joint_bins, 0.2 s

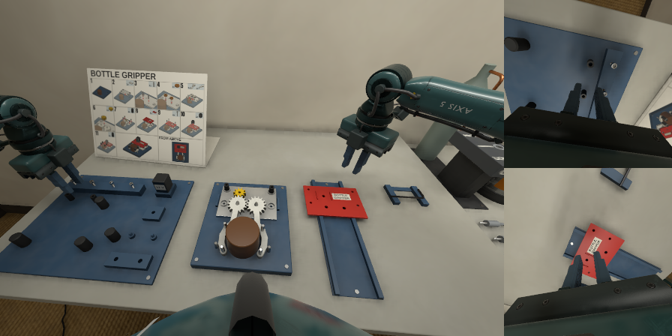R joints 95 49 -92 92 -87 92 -82, 502 -261 938, 0 0 -100, -82 -58 0, 22. L joints 105 68 -115 78 -82 81 -88, 478 483 892, 0 0 -100, 99 -11 0, 26. Torso joints 345. Base. Head 0 42. Camera 113 0 1279, 74 0 -67, 0 -100 0

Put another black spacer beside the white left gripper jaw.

128 128 128 128 128 128 128 50 120 129 129 110 132 123 113 60 128 128 128 128 128 128
